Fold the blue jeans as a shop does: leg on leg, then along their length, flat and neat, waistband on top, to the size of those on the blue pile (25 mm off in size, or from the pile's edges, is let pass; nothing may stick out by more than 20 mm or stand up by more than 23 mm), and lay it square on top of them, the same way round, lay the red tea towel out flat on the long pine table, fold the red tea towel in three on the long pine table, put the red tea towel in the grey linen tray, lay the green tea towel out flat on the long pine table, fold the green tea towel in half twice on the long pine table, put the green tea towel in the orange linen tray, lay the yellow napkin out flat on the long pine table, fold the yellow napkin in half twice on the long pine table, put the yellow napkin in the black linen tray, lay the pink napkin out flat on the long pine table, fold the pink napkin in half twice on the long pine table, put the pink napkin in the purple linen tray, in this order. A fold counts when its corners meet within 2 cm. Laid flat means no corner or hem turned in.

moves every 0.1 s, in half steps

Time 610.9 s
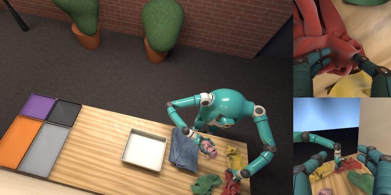C561 R650825316579500438438500421066t500458646i512541647m488541647e579847419 L727914273500600500446500584048t500533646i512468647m488468647e781833318

hold
Lm500499500
hold
Lt500501500
Lt500495500i500505500m500505500
hold
L500504500t500495500i500505500
Lt500495500i500505500m500505500
Lt500495500i500505500m500505500
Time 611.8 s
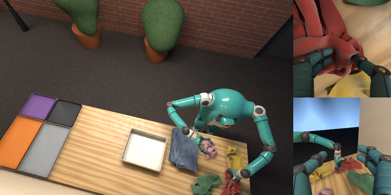C561 R650825316579500438438500421066t500458646i512541647m488541647e579847419 L727914273500600500446500584038t500527646i512473647m488472646e781833318

Lt500495500i500505500
L500504500t500494500i500505500m500505500
Lt500494500i500505500m500505500
Lt500494500i500506500
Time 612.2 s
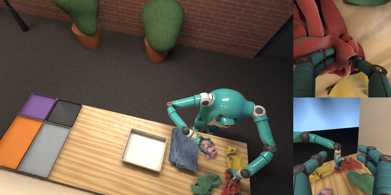C561 R650825316579500438438500421066t500458646i512541647m488541647e579847419 L727914272500600500446500584029t500522646i512476647m488476647e781833318

Lt500494499m500505500
Lt500493499i500506499m500505500
Lt500493499i500507499m500505500
Lm500505500
Lt500499500m500506500
Li500502499
L500504502m500507499
Lt500499499m500507499
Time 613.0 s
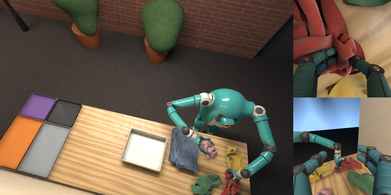C561 R650825316579500438438500421066t500458646i512541647m488541647e579847419 L727914272500600500446500584022t500519646i512479647m488481647e781833318

Lm500507499
Lt500488496i500508498m500508497
Lt500478491i500515495m500515494
Lt500472486i500521492m500521491
hold
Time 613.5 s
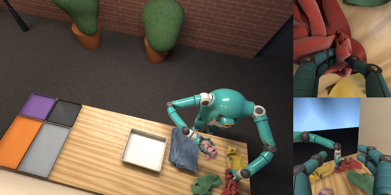C561 R650825316579500438438500421066t500458646i512541647m488541647e579847419 L727914272500600500446500584008t500510643i512484645m488486645e781833318

Lt500480490i500518493
Lt500481490
hold
L500504502m500518493
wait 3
Lm500518492
hold
hold
L502496502
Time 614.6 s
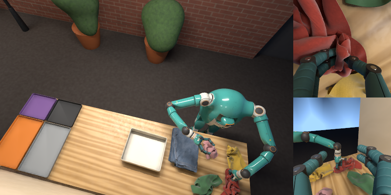C561 R650825316579500438438500421066t500458646i512541647m488541647e579847419 L726913272500600500446500584006t500509643i512484645m488487645e781833318

L502484502
L500470500
L498456500i500518493
L500450498t500482490
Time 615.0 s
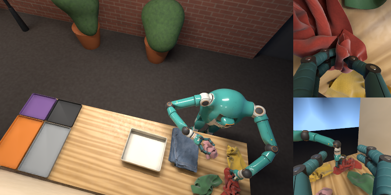C561 R650825316579500438438500421066t500458646i512541647m488541647e579847419 L726907272500600500446500584005t500508642i512485646m488488645e783830318

L500450496
L500448492
L503446490
L505448488
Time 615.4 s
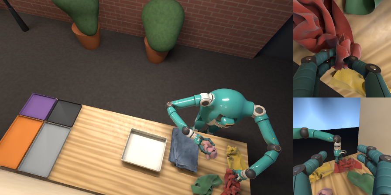C561 R650825316579500438438500421066t500458646i512541647m488541647e579847419 L727896271500600500446500584005t500508642i512485646m488488645e784824318

L507454488
L505464488
L504476492
L502488496
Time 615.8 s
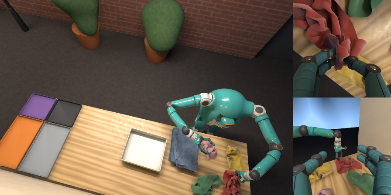C561 R650825316579500438438500421066t500458646i512541647m488541647e579847419 L728888269500600501446499584005t500508642i512485646m488488645e784820318

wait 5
L500502500
hold
L500502500
hold
hold
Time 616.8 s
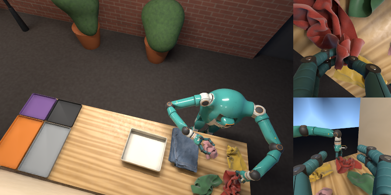C561 R650825316579500438438500421066t500458646i512541647m488541647e579847419 L728887269500600500446500584005t500508642i512485646m488488645e784820318

L498490496496500502500
L497476490494500504500
L497456484490500507500
L495444480485500509500
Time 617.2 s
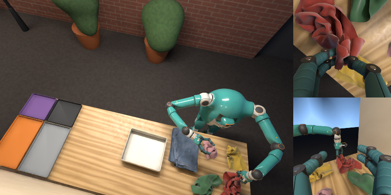C561 R650825316579500438438500421066t500458646i512541647m488541647e579847419 L727881266496600494446503584005t500508642i512485646m488488645e785817318

L491424475481502513500
L488410473479502515500
L488406473477500515500
L489408477475500515500
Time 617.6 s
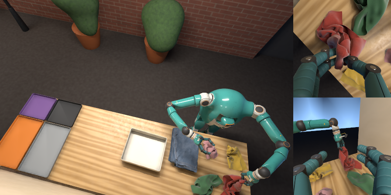C561 R650825316579500438438500421066t500458646i512541647m488541647e579847419 L725861260486597478446511583005t500508642i512485646m488488645e790810319

L491408487477502515500
L492408496477502517500
L494406502479502517500
L496406506481500517500
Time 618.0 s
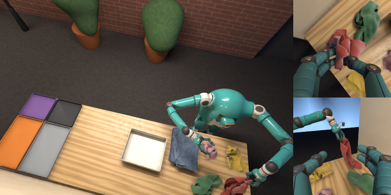C561 R650825316579500438438500421066t500458646i512541647m488541647e579847419 L723841259474589463445518582005t500507642i512485646m488488645e797802323

L496404506481500517500
L498406504481500517500
L498404504483502517500
L496402506483502517500e519468517
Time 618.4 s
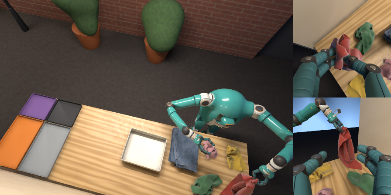C561 R650825316579500438438500421066t500458646i512541647m488541647e579847419 L722820259463579451443522579004t500507642i512485646m488488645e803797326

L496404508483502517500
L494404508483500517500
L492402508481500517500
L489406509483500515500
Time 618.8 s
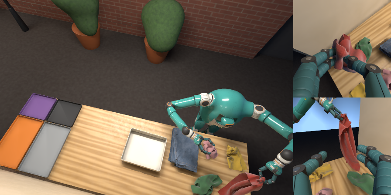C561 R650825316579500438438500421066t500458646i512541647m488541647e579847419 L720798261454567442440525576004t500507642i512485646m488488645e806791330

L487408515487500511500
L485406523490500507500
L484406531490500505500
L486406537492500508500
